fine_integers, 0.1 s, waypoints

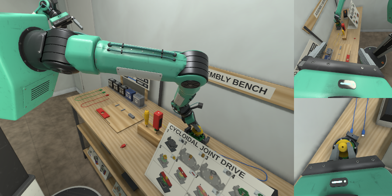R 367 -794 136, 1 -64 -76, -100 -2 0, 26. L 525 5 602, -25 -78 -57, -77 52 -37, 110. Base. Camera -357 -576 721, 86 12 -50, 16 -99 4
36689,-79401,13604,18379,-17970,6696,2650,52493,496,60216,9088,-21645,9376,11000,0,0,0

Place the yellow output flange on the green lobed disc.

36644,-79461,12652,18300,-18040,6648,1625,52472,543,60222,9080,-21646,9393,11000,12,-69,5
